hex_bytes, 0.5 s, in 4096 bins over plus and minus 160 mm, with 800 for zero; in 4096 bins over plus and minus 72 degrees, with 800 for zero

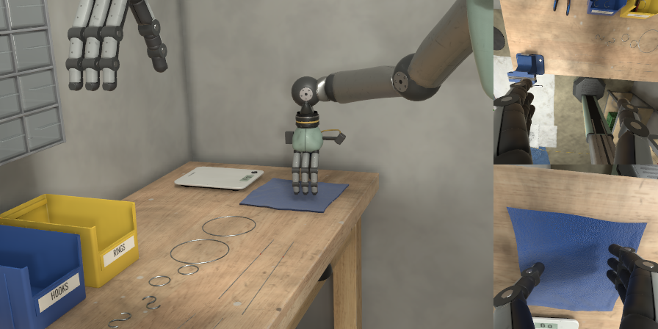R 135 489 1551, 0 100 0, -24 0 -97, 99, tips 0 -59 145, 23 58 147, 0 58 147, -23 58 147. L -150 86 773, 0 100 0, 39 0 92, 126, tips 0 76 145, 23 -74 147, 0 -74 147, -23 -74 147. Camera 1412, -1 27 96, 100 6 0

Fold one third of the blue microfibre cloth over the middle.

7F38018A2800800800351800800800800800800800800800800800800800800800800800800000800800800800800800800800800800800800
